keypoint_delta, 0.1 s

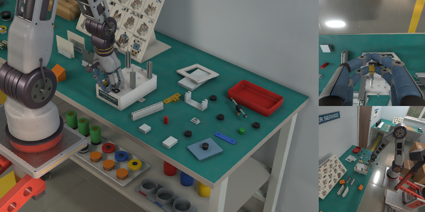R -152 1003 1466, 7 99 8, -77 0 64, 0, tips 18 -6 144, 18 5 144, -18 12 146, -18 -13 146. Base. Camera 1100, 1 59 80, 100 -2 0

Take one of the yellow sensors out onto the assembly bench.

R500493499t500506497i500492496m500484493r500516493 B500500500
